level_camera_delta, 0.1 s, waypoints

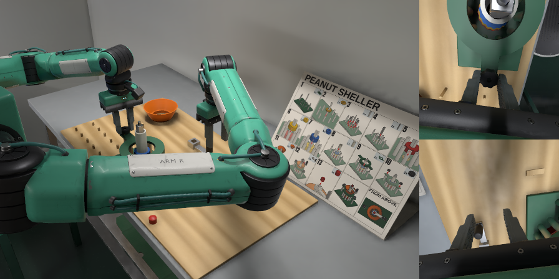R 27 592 915, 0 100 0, -76 0 -65, 45. L -244 599 986, 1 100 -1, -83 0 -56, 27. Camera 723, 1 54 84, 100 -1 0

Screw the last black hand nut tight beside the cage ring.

R500500500 L500500500500591500496
